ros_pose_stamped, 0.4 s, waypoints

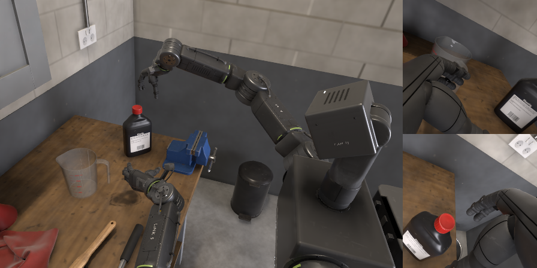R 629 -433 319, 0 0 -100, 87 -50 0, 70, tips 13 -2 105, 20 81 106, 5 81 106, -8 34 55, -18 33 50. L 547 -183 180, 20 -92 -34, -98 -21 0, 81, tips 12 8 103, 18 -87 105, 3 -88 105, -11 -88 102, -23 -86 87. Camera 270 478 823, 13 -81 -57, -97 -23 11
right_pose: {position: {x: 0.6294, y: -0.4335, z: 0.3190}, orientation: {x: -0.866, y: -0.499, z: -0.001, w: 0.002}}
right_gripper: {position: 0.0704}
right_thumb: {thumb_x: 0.0126, thumb_y: -0.0022, thumb_z: 0.1045}
right_index: {index_x: 0.0201, index_y: 0.0808, index_z: 0.1056}
right_middle: {middle_x: 0.0052, middle_y: 0.0808, middle_z: 0.1055}
right_ring: {ring_x: -0.0085, ring_y: 0.0338, ring_z: 0.0552}
right_little: {little_x: -0.0183, little_y: 0.0328, little_z: 0.0497}
left_pose: {position: {x: 0.5466, y: -0.1833, z: 0.1805}, orientation: {x: 0.637, y: -0.516, z: 0.446, w: 0.358}}
left_gripper: {position: 0.0806}
left_thumb: {thumb_x: 0.0124, thumb_y: 0.0085, thumb_z: 0.1034}
left_index: {index_x: 0.0180, index_y: -0.0869, index_z: 0.1046}
left_middle: {middle_x: 0.0031, middle_y: -0.0877, middle_z: 0.1050}
left_ring: {ring_x: -0.0108, ring_y: -0.0881, ring_z: 0.1021}
left_little: {little_x: -0.0234, little_y: -0.0860, little_z: 0.0868}

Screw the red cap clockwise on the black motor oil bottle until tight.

finished: true
